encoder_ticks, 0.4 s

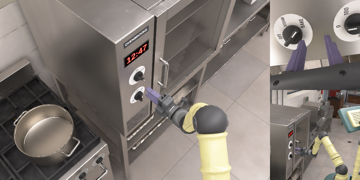R joints 39 51 -1 110 139 76 -79, 638 -299 395, 100 0 0, 0 -5 -100, 35. Torso joints 928. Camera 166 237 1447, 41 -39 -82, -71 -70 -2
2497,2623,2038,3299,3624,2908,1144,35,928

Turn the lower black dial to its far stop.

2459,2671,1986,3288,3645,2961,948,35,928
